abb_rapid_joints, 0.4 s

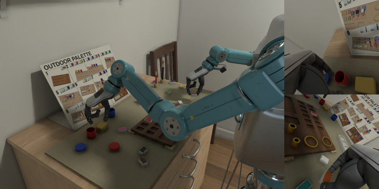R joints 16 55 -25 128 49 -65 12, 403 -226 66, -3 2 -100, 82 57 -2, 13, tips 15 26 124, 15 66 125, 7 44 66. L joints 48 0 -14 75 -24 -97 58, 615 246 85, 0 0 -100, -60 -80 0, 24, tips 15 -20 124, 15 -74 126, 6 -43 75. Torso joints 304. Base. Camera 88 742 554, 49 -75 -45, -84 -55 0
T_ROB_R: MoveAbsJ [16.4,54.9,-25.4,128.0,48.8,-65.2,12.1], vmax, fine, tool0;
T_ROB_R: g_MoveTo 13.3;
T_ROB_R: Set_thumb [15.0,26.4,124.2];
T_ROB_R: Set_index [14.9,65.6,125.2];
T_ROB_R: Set_middle [6.8,43.9,66.4];
T_ROB_L: MoveAbsJ [47.9,-0.1,-13.7,74.9,-24.4,-97.2,58.4], vmax, fine, tool0;
T_ROB_L: g_MoveTo 24.2;
T_ROB_L: Set_thumb [15.2,-19.6,124.2];
T_ROB_L: Set_index [15.1,-74.0,125.7];
T_ROB_L: Set_middle [6.2,-43.5,74.6];
Set_torso [303.9];
Set_base [0.0,0.0,0.0];

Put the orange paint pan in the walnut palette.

T_ROB_R: MoveAbsJ [28.9,33.1,-37.1,125.9,29.3,-84.2,28.9], vmax, fine, tool0;
T_ROB_R: g_MoveTo 0.3;
T_ROB_R: Set_thumb [16.3,44.8,119.1];
T_ROB_R: Set_index [17.9,47.7,119.3];
T_ROB_R: Set_middle [6.8,43.9,64.0];
T_ROB_L: MoveAbsJ [47.9,-0.1,-13.7,74.9,-24.3,-97.2,58.3], vmax, fine, tool0;
T_ROB_L: Set_thumb [15.4,-19.2,124.3];
T_ROB_L: Set_index [14.9,-74.2,125.7];
T_ROB_L: Set_middle [6.2,-43.5,74.7];
